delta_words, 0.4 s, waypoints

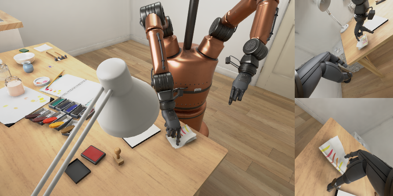R 116 579 563, -4 99 10, 39 11 -91, 61, tips 13 -11 103, 14 88 104, 5 37 62, -8 33 55. L 352 460 641, -8 100 -5, 49 8 87, 9, tips 12 -24 105, 13 -55 106, 5 -36 62, -8 -34 55. Camera 594, 2 58 81, 100 -3 0

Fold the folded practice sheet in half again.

R right 3 down 1 near 17 tipaway 0 close 1t500500500i499500499m500500500r500500500 L right 0 close 1t500500500i500501499m500500500r500500500
